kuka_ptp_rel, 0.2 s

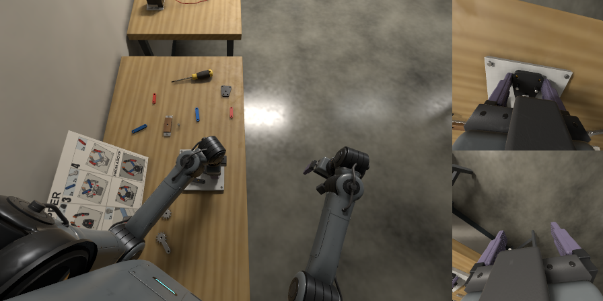R joints 19 -3 -7 79 -2 -98 9, 536 -177 69, 0 0 -100, 0 -100 0, 94. L joints -9 -1 -5 104 -18 -96 -36, 370 183 25, 0 0 -100, -85 -52 1, 64. Torso joints 609. Base. Camera 206 29 835, 29 18 -94, 53 -85 0

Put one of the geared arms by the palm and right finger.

L: PTP_REL {A1 -0.05, A2 -0.53, A3 0.30, A4 1.54, A5 0.10, A6 -1.59, A7 -0.04}
